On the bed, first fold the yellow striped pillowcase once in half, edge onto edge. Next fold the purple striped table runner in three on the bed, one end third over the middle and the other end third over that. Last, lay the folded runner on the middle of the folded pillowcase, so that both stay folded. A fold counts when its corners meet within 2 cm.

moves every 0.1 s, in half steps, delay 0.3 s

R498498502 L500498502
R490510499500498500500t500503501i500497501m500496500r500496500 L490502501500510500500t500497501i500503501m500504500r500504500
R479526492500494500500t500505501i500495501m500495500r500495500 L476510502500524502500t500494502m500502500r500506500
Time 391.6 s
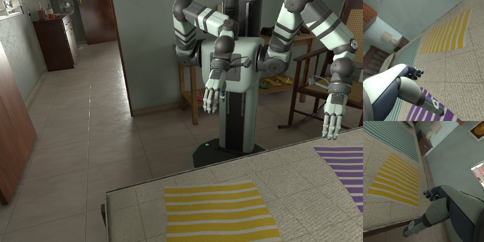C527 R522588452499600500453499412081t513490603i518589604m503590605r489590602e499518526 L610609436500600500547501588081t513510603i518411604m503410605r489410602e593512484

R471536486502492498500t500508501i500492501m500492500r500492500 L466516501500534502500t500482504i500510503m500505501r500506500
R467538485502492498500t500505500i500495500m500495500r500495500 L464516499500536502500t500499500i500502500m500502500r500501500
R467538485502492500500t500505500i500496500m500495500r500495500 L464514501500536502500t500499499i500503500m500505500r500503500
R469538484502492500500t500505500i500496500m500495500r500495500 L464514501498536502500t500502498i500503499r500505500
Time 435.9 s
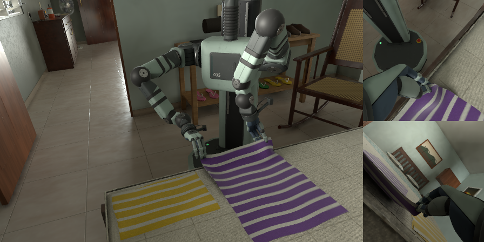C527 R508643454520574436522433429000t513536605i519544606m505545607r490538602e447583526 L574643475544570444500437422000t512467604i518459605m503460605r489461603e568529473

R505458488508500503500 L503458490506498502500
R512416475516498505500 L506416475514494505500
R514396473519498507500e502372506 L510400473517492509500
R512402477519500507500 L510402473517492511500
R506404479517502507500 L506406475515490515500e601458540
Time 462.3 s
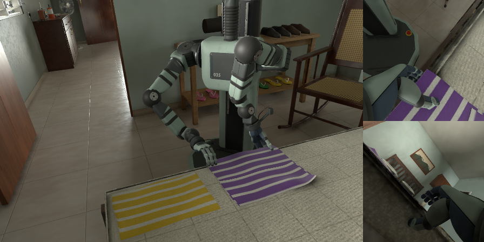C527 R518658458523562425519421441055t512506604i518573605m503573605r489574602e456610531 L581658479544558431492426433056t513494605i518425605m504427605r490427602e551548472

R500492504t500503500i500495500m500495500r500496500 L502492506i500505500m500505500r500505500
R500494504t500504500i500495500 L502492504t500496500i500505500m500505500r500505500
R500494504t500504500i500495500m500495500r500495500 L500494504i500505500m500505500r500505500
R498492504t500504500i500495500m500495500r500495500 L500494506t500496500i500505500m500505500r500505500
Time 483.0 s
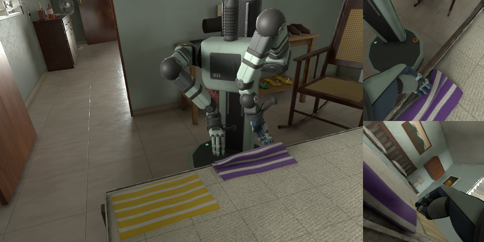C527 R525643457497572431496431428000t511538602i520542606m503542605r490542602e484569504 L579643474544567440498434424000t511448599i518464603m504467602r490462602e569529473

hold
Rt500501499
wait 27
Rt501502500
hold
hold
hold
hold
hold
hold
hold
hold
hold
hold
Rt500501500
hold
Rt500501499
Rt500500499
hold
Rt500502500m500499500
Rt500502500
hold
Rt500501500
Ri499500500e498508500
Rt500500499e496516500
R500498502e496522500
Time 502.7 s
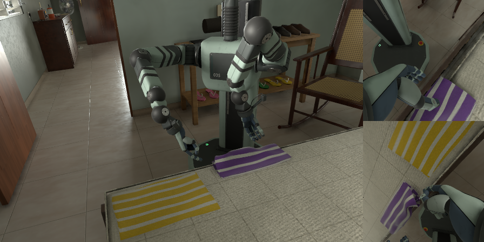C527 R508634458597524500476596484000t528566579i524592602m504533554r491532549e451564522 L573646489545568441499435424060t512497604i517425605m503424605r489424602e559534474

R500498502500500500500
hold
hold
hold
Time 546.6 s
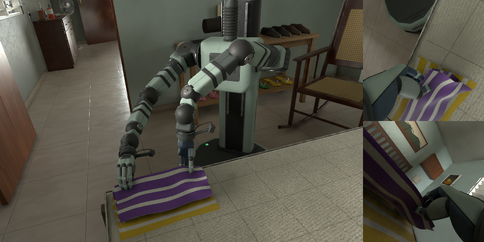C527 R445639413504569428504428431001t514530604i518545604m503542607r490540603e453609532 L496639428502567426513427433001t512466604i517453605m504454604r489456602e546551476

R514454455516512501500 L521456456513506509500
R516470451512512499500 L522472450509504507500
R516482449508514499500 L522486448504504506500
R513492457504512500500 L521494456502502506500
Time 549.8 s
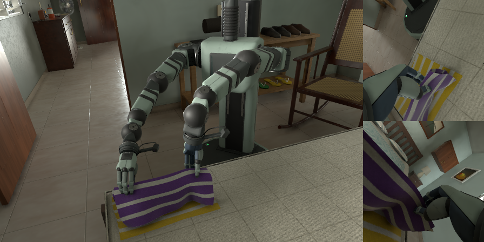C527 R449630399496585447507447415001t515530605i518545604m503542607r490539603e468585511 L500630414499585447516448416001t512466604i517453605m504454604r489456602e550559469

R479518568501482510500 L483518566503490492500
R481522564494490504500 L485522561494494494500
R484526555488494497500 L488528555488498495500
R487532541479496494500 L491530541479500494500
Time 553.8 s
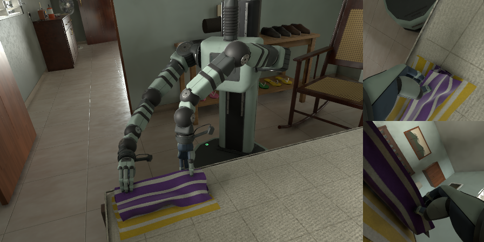C527 R445641413504566425517426435000t515531604i518546605m503542607r490539602e456610529 L496641427507566425515425435001t513467604i518453605m505454605r489456603e543553478

R512436469502514502500 L519438456504502504500
R515450457500514502500 L522452446
R518466450498514502500 L523466440500502502500
R518480448498514500500 L523484438498502502500
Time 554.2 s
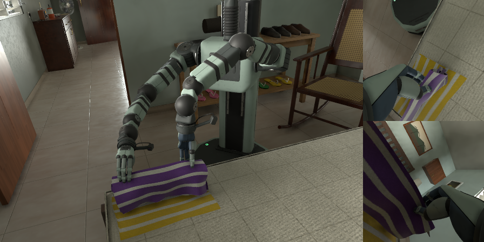C527 R446629410498569428514429431000t515531604i518546605m503542607r490539602e451605531 L497629423505570429516429431001t513467604i518453605m505454605r489456603e547546477

R516496453498512500500 L523500442498502502500
R513512457498508502500 L520514452
R510518469498506502500 L515518465
R505510488 L511512483
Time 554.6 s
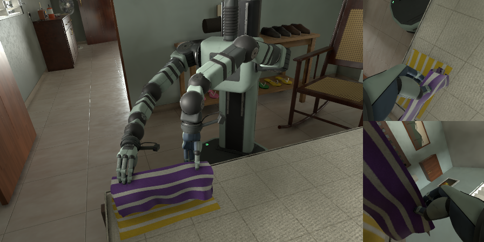C527 R449622400491569428508428431000t515531604i518546605m503542607r490539602e458600522 L501622411502571429516430431001t513467604i518453605m505454605r489456603e549548474

hold
hold
L504500502
hold
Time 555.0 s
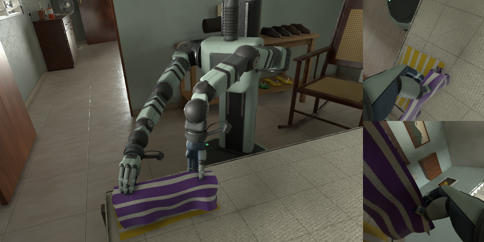C527 R452625392488568428506428431000t515531604i518546605m503542607r490539602e472596511 L503624403502570429516430431001t513467604i518453605m505454605r489456603e549555471

hold
hold
hold
hold
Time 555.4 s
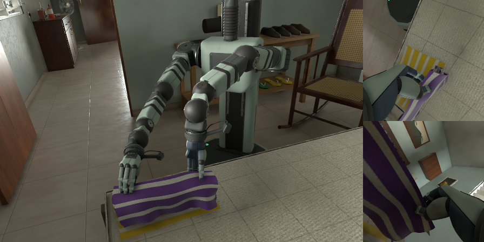C527 R452625392488568428506428431000t515531604i518546605m503542607r490539602e472596511 L503624403502570429516430431001t513467604i518453605m505454605r489456603e549555471

hold
hold
hold
hold
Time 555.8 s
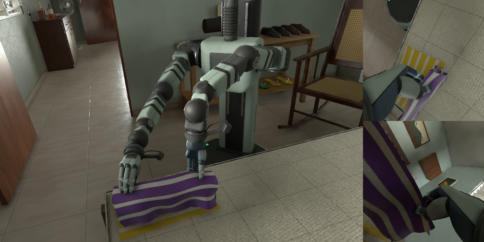C527 R452625392488568428506428431000t515531604i518546605m503542607r490539602e472596511 L503624403502570429516430431001t513467604i518453605m505454605r489456603e549555471

hold
hold
hold
hold
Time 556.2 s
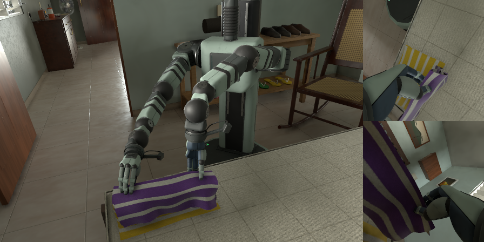C527 R452625392488568428506428431000t515531604i518546605m503542607r490539602e472596511 L503624403502570429516429431001t513467604i518453605m505454605r489456603e549555471

hold
hold
hold
hold
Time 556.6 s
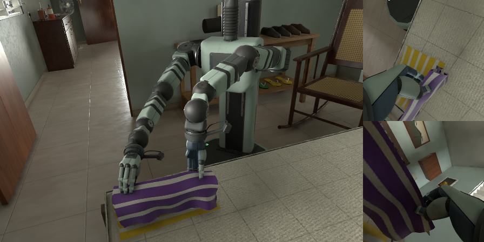C527 R452625392488568428506428431000t515531604i518546605m503542607r490539602e472596511 L503624403502570429516429431001t513467604i518453605m505454605r489456603e549555471

hold
hold
hold
hold
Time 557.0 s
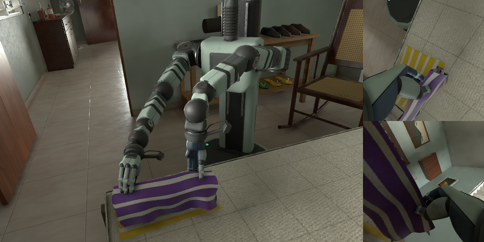C527 R452625392488568428506428431000t515531604i518546605m503542607r490539602e472596511 L503624403502570429516429431001t513467604i518453605m505454605r489456603e549555471

R501512508 L506514502
R501524510502500500500 L504526504
R501526512506500500500 L504530506504500500500
R497518514508500499500 L501522512508500501500
R490514523516496499500 L496516528516498501500
R485510535522490500500 L490514545522498498500
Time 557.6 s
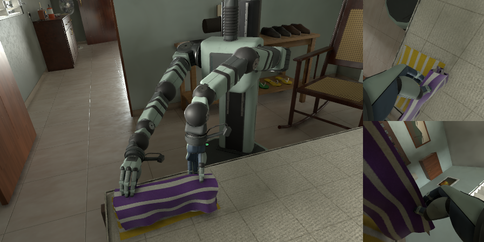C527 R452628393488569428506428431000t515531604i518546605m503542607r490539602e475595510 L503628403502571429516430431001t513467604i518453605m505454605r489456603e549557471

R480512550522486500500 L484516557522496498500
R478518556520482500500m502484491 L485520563520494496500
R482522552510482499500 L487522559508494495500
R485524543496484498500 L490528553496496494500
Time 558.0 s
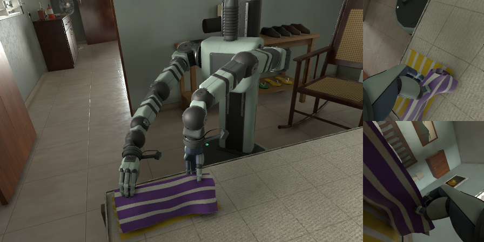C527 R450632398491577437510437423000t515531604i518545605m503542607r490539602e468596513 L501632410503579438516439422001t513467604i518453605m505454605r489456602e548560470

R487530539486488497500 L492530545485496493500
R487532535480490496500 L493534539479496494500
R488534531478494496500 L497534532478498496500
R492534527478496496500 L498534526478500496500
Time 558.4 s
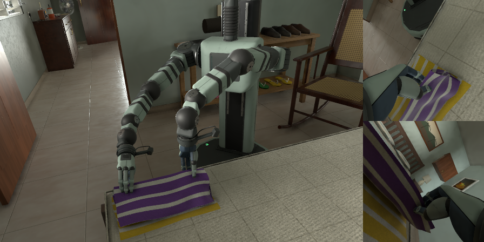C527 R447637407500579438519440423000t515531604i518545605m503541607r490538602e457598521 L498637421508580441517440422001t513467604i518453605m505454605r489456602e546558473

R492530525480498498500 L500532522480500496500
R494528521482498497500 L500532520482498495500e481522516
R495522516486500497500 L501524514488498497500
R497514510 L503516510494500498500
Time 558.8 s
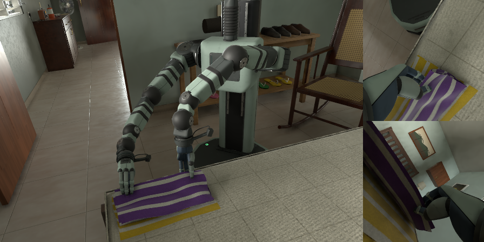C527 R445644412505568427521428434000t515531604i518546605m503541607r490538602e457606526 L496644427511569428516428433001t513467604i518453605m505454605r489456602e542556478

R499506508498500500500 L506508506496500498500
L506504504
hold
hold
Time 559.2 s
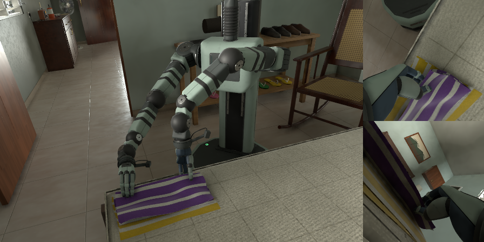C527 R444648414507562422520422440000t515531604i518545605m503542607r490538602e462610525 L495648429513563424515423438001t513467604i518453605m505454604r489456602e539559480

R498496504502502500500t503540476r500495497 L504500502502500500500t506463477i498523488r502506497
R498494504t501530485i499486493m501492494r499501499 L504496502504500502500t504473486i499515493m499505497r501501499
R498492504502502502500t499508496i500501498m500508499r499511500 Lt501495497i500500498m499495500r500492500
Rt497491500i499512500m500514499r500517500 L506496502t500511501i500490500m499489501r500490500
R500494504502500500500t496488500i498513500m501513499r501518500 Lt500514501i500489500m500488501r500487499
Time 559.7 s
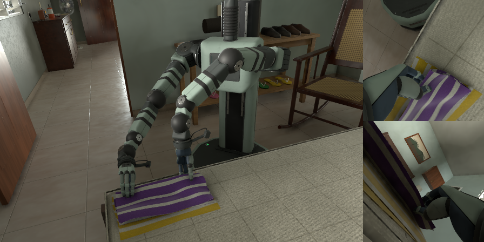C527 R444648414507561421521422441000t515531604i518545605m503542607r490538602e462610525 L495648429513562423514422439001t513467604i518453605m505454604r489456602e539559481

Rt496486501i498512501m501512499r501513499 Lt500516501i500489500
Rt499493500i499505500m500506499r501506500 Lt500507500i500495500m500496500r500495500
R504498506t500498500i499501500m500502500r500501500 L500498502i500499500m500499500
R501498514t500501500i500499500 L499498512t500499500m500501500
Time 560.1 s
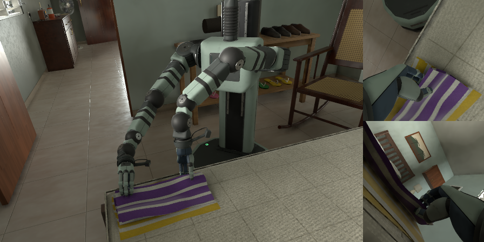C527 R444648414506563422520423439015t513526604i518554605m503553606r489554602e460610526 L496647429513564424515423438016t513474604i518446605m503444605r489446602e539558480

R496498526t500501500 L496498524
R491496537 L491498535
R487494543 L487496541
R488488545 L488492545e493498509
